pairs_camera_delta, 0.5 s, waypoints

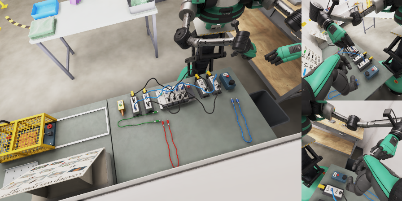R 481 -249 791, 4 16 99, 98 -20 -1, 12, tips 17 28 107, 17 66 108, 6 43 74, -10 40 66, -21 39 59. L 637 -217 760, 8 20 98, 99 -8 -7, 11, tips 17 -29 106, 17 -66 108, 6 -43 74, -10 -40 66, -21 -39 59. Base. Camera 992, -9 -45 -89

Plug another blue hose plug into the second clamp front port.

R: position x=+10 y=+45 z=+86 rotation rx=+0.0 ry=-0.1 rz=+0.0 grip=-1 thumb thumb_x=+0 thumb_y=+0 thumb_z=+0 index index_x=+0 index_y=+0 index_z=+1 middle middle_x=+0 middle_y=+0 middle_z=+0 ring ring_x=+0 ring_y=+0 ring_z=+0 little little_x=+0 little_y=+0 little_z=+0 | L: position x=+11 y=+46 z=+87 rotation rx=+0.0 ry=-0.2 rz=+0.0 grip=-1 thumb thumb_x=+0 thumb_y=+0 thumb_z=+0 index index_x=+0 index_y=+0 index_z=+0 middle middle_x=+0 middle_y=+0 middle_z=-1 ring ring_x=+0 ring_y=+0 ring_z=+0 little little_x=+0 little_y=+0 little_z=+0
